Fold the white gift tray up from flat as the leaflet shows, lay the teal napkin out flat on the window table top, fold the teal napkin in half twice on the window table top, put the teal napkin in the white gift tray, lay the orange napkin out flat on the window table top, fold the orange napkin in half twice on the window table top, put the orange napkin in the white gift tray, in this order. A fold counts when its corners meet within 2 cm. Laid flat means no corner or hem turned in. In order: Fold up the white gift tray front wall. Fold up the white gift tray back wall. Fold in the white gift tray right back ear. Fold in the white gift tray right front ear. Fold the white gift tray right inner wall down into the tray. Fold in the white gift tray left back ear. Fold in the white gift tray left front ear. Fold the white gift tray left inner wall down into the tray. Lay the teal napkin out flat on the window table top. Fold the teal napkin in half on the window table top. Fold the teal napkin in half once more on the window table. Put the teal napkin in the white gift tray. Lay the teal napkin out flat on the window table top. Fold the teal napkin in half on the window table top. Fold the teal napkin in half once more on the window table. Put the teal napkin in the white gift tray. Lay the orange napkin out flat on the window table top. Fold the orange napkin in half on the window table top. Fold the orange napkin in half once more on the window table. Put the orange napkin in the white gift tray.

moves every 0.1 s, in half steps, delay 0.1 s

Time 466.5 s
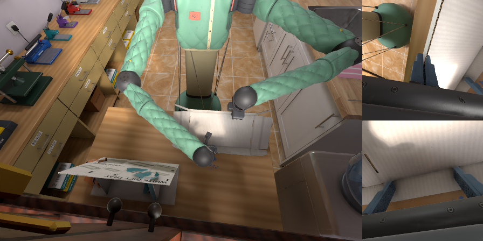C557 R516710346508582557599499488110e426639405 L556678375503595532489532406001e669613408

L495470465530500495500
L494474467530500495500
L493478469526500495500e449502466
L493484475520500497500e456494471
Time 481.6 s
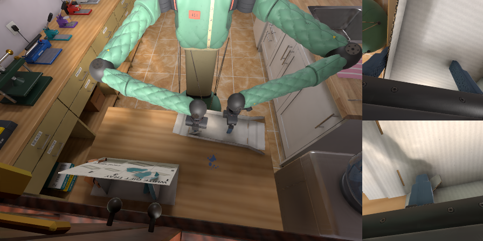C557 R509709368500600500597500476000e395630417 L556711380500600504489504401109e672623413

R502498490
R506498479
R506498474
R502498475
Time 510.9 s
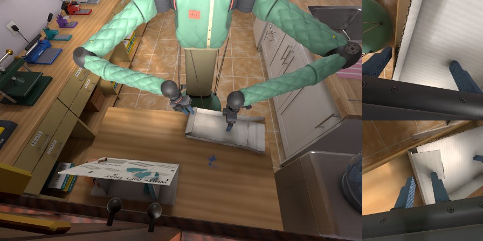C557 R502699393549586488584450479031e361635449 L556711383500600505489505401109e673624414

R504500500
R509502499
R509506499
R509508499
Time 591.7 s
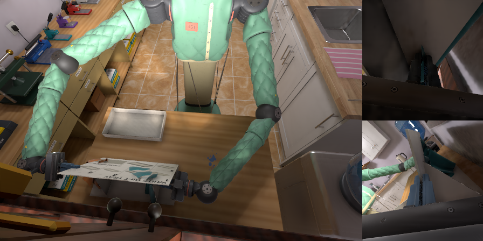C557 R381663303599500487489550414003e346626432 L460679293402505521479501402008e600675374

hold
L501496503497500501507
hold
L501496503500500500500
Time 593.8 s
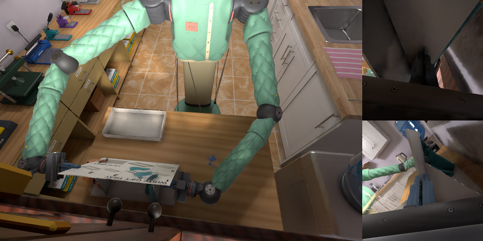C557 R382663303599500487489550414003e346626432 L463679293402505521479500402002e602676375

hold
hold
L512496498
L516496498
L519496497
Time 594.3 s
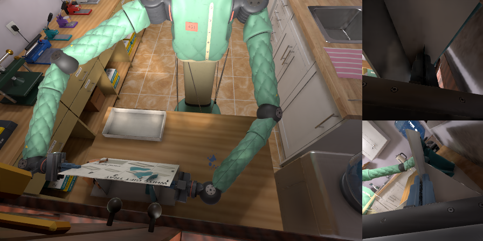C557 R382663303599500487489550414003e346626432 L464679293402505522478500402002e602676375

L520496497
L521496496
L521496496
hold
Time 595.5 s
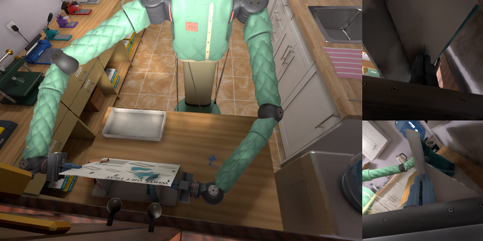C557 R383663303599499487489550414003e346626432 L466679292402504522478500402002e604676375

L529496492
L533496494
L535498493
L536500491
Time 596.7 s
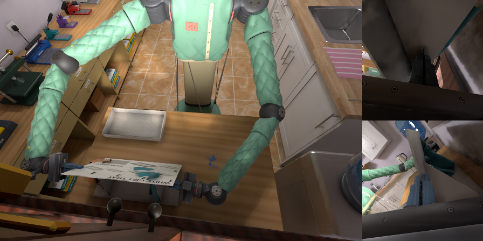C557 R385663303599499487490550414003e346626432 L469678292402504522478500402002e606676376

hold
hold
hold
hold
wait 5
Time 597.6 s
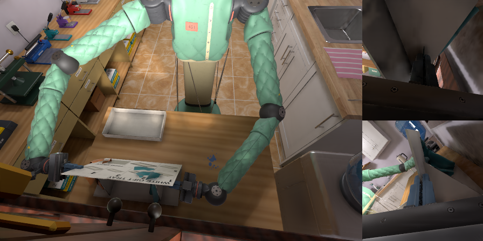C557 R385663303599499487490550414003e346626432 L469678292402504522478500402002e606676376

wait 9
L525500493
L517500494
L508500497
L498500499
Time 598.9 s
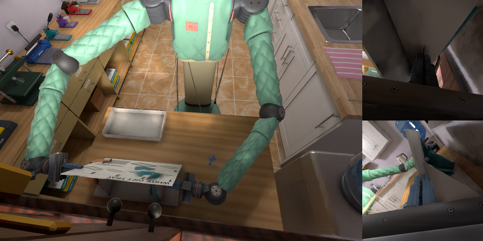C557 R385663303599499487490550414003e346626432 L469678292402504522478500402002e605676376

L488500502
L486498503e472492489
L482496501
L482494497
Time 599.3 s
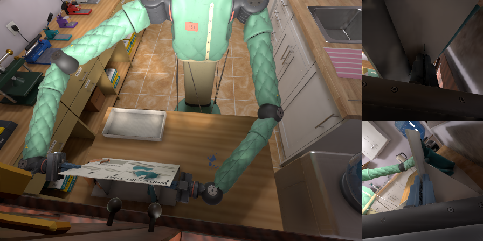C557 R382663303599500487489550414003e346626432 L465679292402505521479501402002e603675375

R499498502500500500500 L487498488
L493498480
L496496477
L496496479
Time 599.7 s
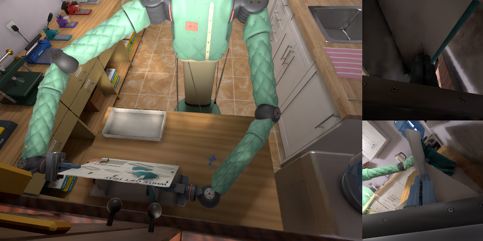C557 R382663303599500486488550414003e346625432 L462679289403505522478500402002e599674373

L498498484
L500498489
L500498494
hold
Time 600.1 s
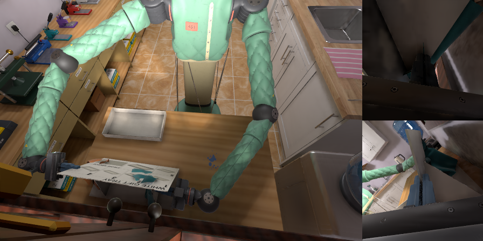C557 R381663303599500484486550414003e345625433 L461678286403504522478500402002e595673372

hold
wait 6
L503498503
L503494508
L505492515e497496497
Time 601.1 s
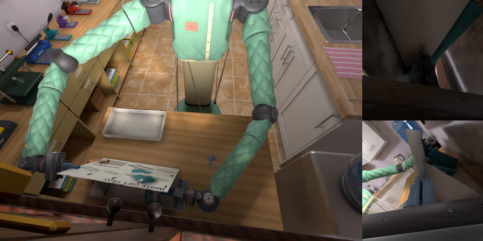C557 R381663303599500484486549414003e345625433 L461678286403505522478500402002e595673372

L504488521
L506486522
L504486523
L503482514
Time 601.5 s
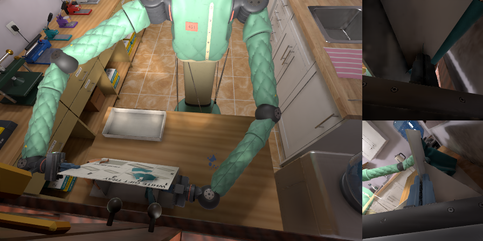C557 R381663303599501486487550414003e346625432 L462677289402505521479500402002e599673373

L501478507
L502474501
L502474501
L502474501
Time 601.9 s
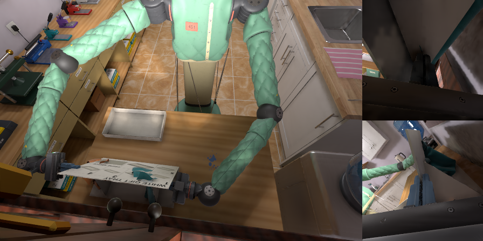C557 R382663303599501486488550414003e346625432 L462673291402505521479500402002e601673373

L503476499e486486488
L503480497
L503486499
hold
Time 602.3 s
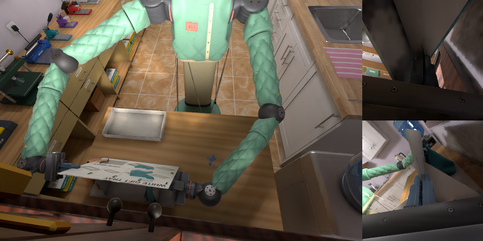C557 R382663303599501486488550414003e346625432 L462669290402505521479500402002e602670371

hold
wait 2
R504498510 L503488503
R504498517 L503480503
R505498524 L503470503
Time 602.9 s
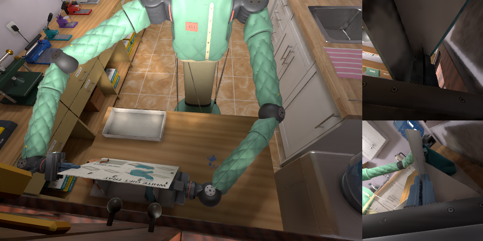C557 R382663303599501486488549414003e345625433 L462668290402505521479501402002e602670371

R507498526 L502464505
R506498528 L503460508
R506498528 L504462506e490482487
R506498528 L502460505
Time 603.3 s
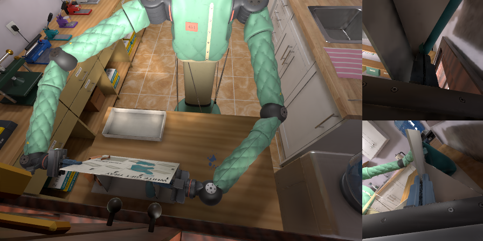C557 R382663308599501486488549414003e343625437 L462662291402505521479500402002e603668370

R506498528 L502458505
R506498528 L504458506
R506498528 L504458506
R505498530e503498493 L504458506
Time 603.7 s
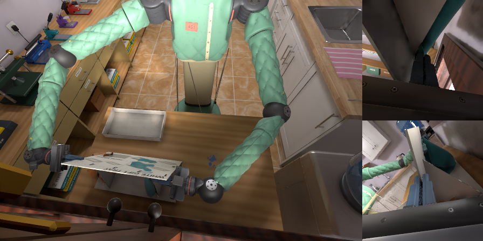C557 R383663313599499485487549414003e340624443 L462654292403505522478501402002e605665369

R505498530 L505458504
R505498530 L505458504e488480487
R504498527 L502462505
R505496526 L502464505
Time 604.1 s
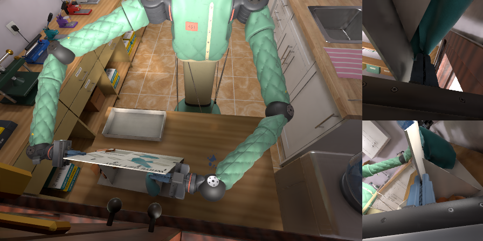C557 R384663318599500486488549414002e338622447 L462646292402505521479500402002e607662367

R505496524 L502468505
R503496519 L503474503
R505496515 L503478503
L503486503
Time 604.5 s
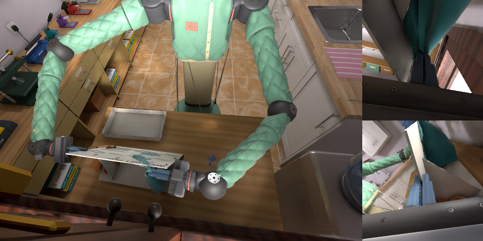C557 R384663322599501487488549414003e336621451 L462640293402505521479500402002e607659366

hold
hold
hold
hold
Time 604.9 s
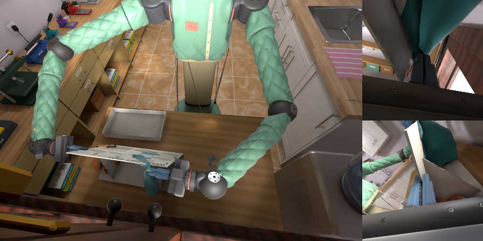C557 R384663323599501487488549414003e336621452 L462638293402505521479500402002e607658366

hold
L500486504
L500472504e486484488
L498458506
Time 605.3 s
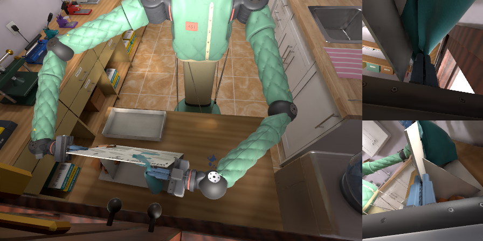C557 R384663323599501487488549414003e336621452 L462638293402505521479500402002e607658366

L498448504
L498444506
L500442506e483474484
L498440506
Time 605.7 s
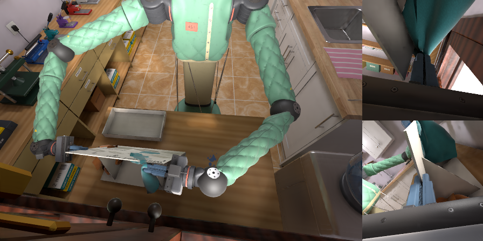C557 R384663323599496487490549413003e336623452 L461629294402506521479500402002e608653363

L496448505
L488452508
L481454510e469476485
L477458508
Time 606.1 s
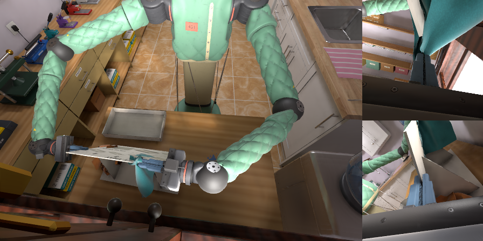C557 R384663323599502487488549414003e336621452 L459618295402505521479500402002e607648361

L478456506
L477454508
L478450511e466476484
L483452510
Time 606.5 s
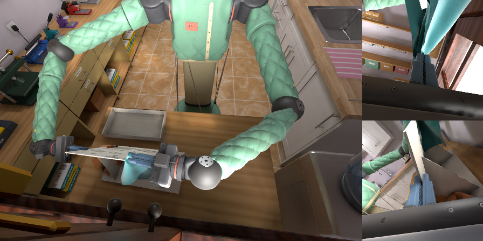C557 R384663323599499487490549414003e336622452 L453610296402505522478500402002e603643358

L486454507
L489464506
L493472508
L498484506
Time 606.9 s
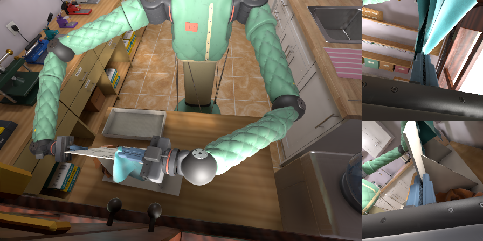C557 R384663323599498487490549413003e336622452 L450601297402506521479500402002e601638356

hold
hold
hold
hold
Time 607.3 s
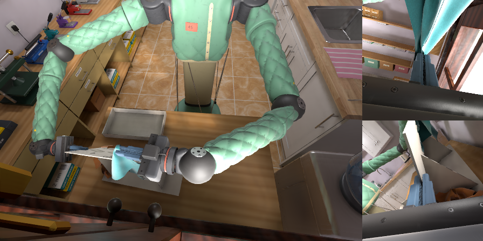C557 R384663323599499487489549413003e336622452 L449600297402505521479500402002e600637356

hold
hold
hold
hold
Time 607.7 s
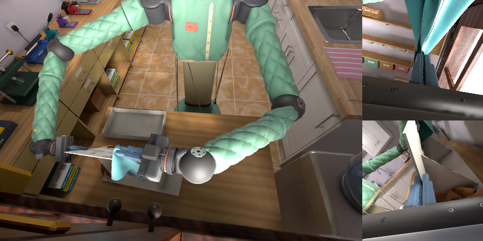C557 R384663323599499487489549413003e336622452 L449600297402505521479500402002e600637356

hold
hold
hold
hold
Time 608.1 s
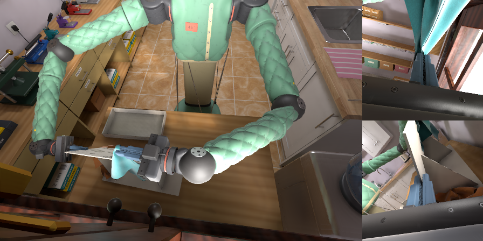C557 R384663323599499487489549413003e336622452 L449600297402505521479500402002e600637356

hold
hold
hold
hold
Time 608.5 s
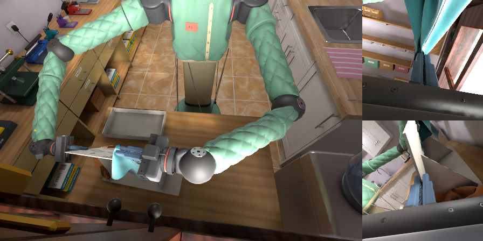C557 R384663323599499487489549413003e336622452 L449600297402505521479500402002e600637356

hold
hold
hold
hold
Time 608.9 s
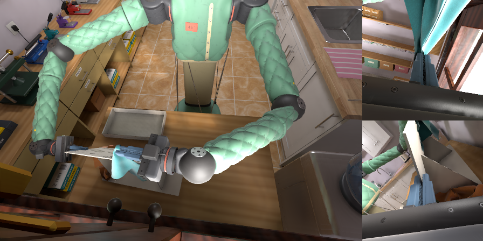C557 R384663323599499487489549413003e336622452 L449600297402505521479500402002e600637356

hold
hold
hold
hold
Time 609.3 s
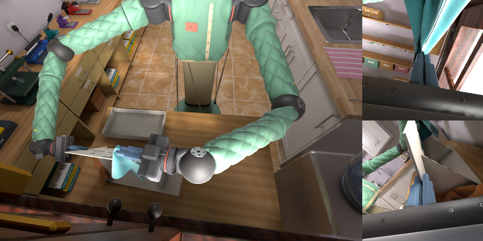C557 R384663323599499487489549413003e336622452 L449600297402505521479500402002e600637356

hold
hold
hold
hold
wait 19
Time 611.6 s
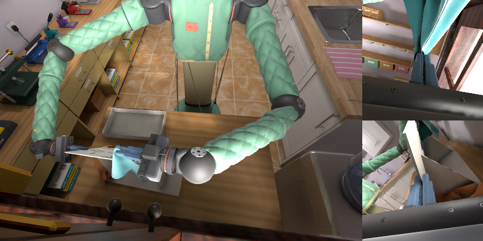C557 R384663323599499487489549413003e336622452 L449600297402505521479500402002e600637356

hold
hold
hold
hold
hold
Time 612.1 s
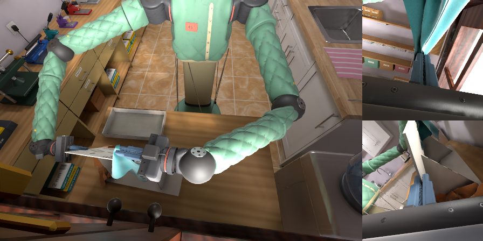C557 R384663323599499487489549413003e336622452 L449600297402505521479500402002e600637356

hold
hold
hold
hold
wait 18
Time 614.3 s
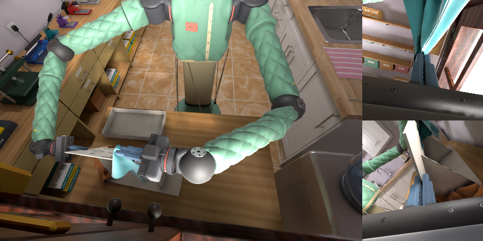C557 R384663323599499487489549413003e336622452 L449600297402505521479500402002e600637356

hold
hold
hold
hold
hold
L501494503
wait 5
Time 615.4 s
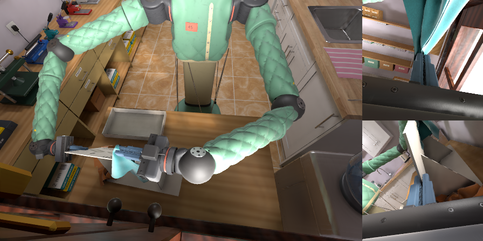C557 R384663323599499487489549413003e336622452 L449600297402505521479500402002e600637356

hold
hold
hold
hold
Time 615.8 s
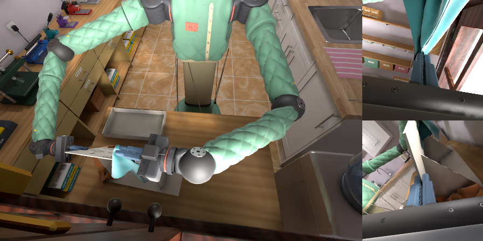C557 R384663323599499487489549413003e336622452 L449600297402505521479500402002e600637356

hold
hold
hold
hold
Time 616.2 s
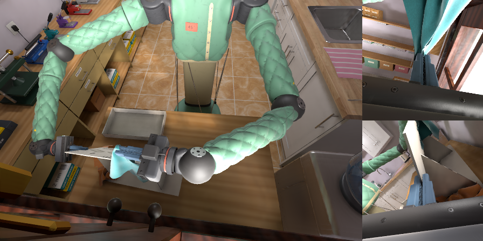C557 R384663323599499487489549413003e336622452 L449600297402505521479500402002e600637356

hold
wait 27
R503498503503500503500 L504504502502496496500
R503498503502498505500 L503512497502492490500e500480496
R504496502501498507500 L504520495500488485500
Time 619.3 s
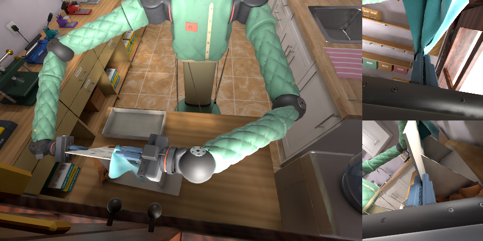C557 R384663323599501488489549414003e336622452 L449601297402507520481502402002e601637356

R502494501501498507500 L507526494499484480500
R501496503501496507500 L507532494500482478500
R501496503501496507500 L506530491501482477500
R502496501502496505500 L506532490501482477500e506444490
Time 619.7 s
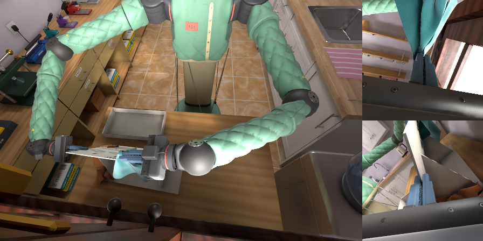C557 R384664323599507491489549414003e336620451 L449608295403521508492504400002e607628355

R501496503502496505500 L506532490501482477500
R501496503502496505500 L508532490501482477500
R501498503500496504500 L507530492501484477500
R503498503500496504500 L507530492500484478500e490440492
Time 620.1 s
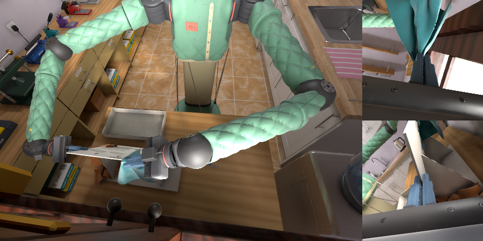C557 R384664323599513494488550414003e336619449 L450615293407537496506505400002e612615353

R503498503501496507500 L508530490501482477500
R500498504501496507500 L510532491501482477500
R498498504502496505500 L509530495501482477500
R501498503500498504500 L509530495500484478500
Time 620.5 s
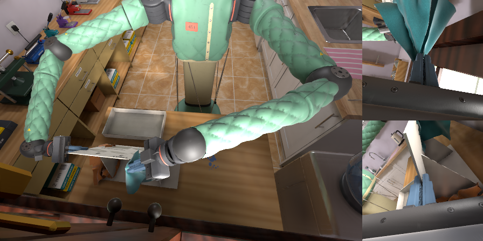C557 R384664324598519498489549414003e337618448 L451623290416552486519503402002e612600353

R501498503500498504500 L507526494501484481500
R501498503500498504500 L508520497502488484500
R504496502500496504500 L507512499501492487500
Re513498468 L507506499499494493500
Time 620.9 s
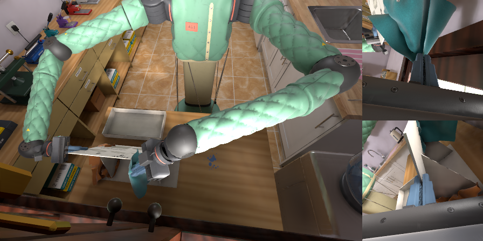C557 R384664323598521499489549414003e337617448 L452628289425563478529501404002e610590352

L504500500
hold
hold
hold
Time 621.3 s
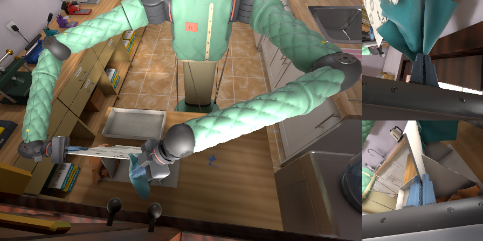C557 R384664323598521500489549414003e337616447 L452629289427564477530500405002e609588352

hold
hold
R505496504 L503496503
hold
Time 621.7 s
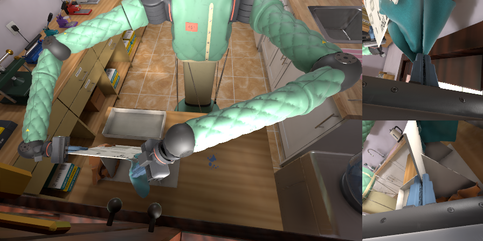C557 R384664323598521500489549414003e337616447 L452629289427564477530500405002e609588352

hold
hold
hold
hold
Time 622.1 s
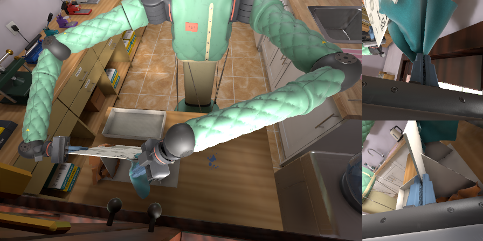C557 R385664323598521500489549414003e337616447 L452629289427564477530500405002e609587352

R501496503501500503514
R499494502501500503524
R497492501
R498488499500498500506
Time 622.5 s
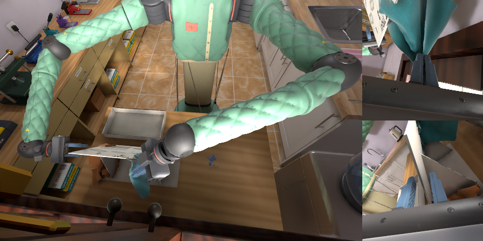C557 R384663323598522500489550414027e337616447 L452629289427564477530500405002e609588352

R497478490498500499500
R499464482499502497500
R499448476500504496500
R499440471499504493500
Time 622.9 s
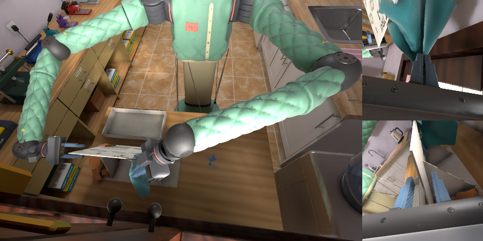C557 R383658320598521499489550414033e337615446 L452629289427564477530500405002e609588352

R501450477499504493500
R502466484
R502482494
hold
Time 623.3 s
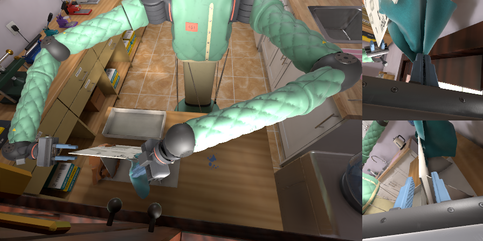C557 R383650315599517497489549414033e338614443 L452629289427564477530500405002e609588352

R501496503
hold
R504496502
R508496501501496507500
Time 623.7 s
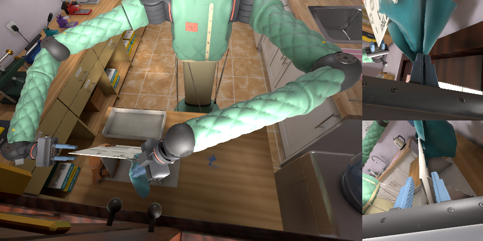C557 R383650315599517497489549414033e338614443 L452629289427564477530500405002e609587352

R513496501503492514500
R517494500502486522500
R522494500503482529500e526474446
R522492500504482534500
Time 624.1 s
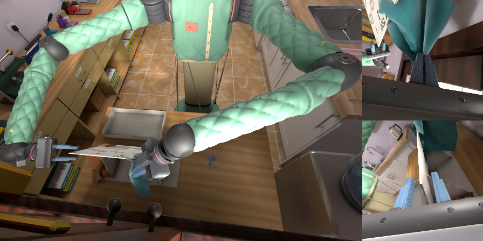C557 R385650315596529505489550414033e339612440 L452629289427564477530500405002e609588352

R520492499504482534500
R518494499504480532500
R520492497504480532500
R539496499504482534500
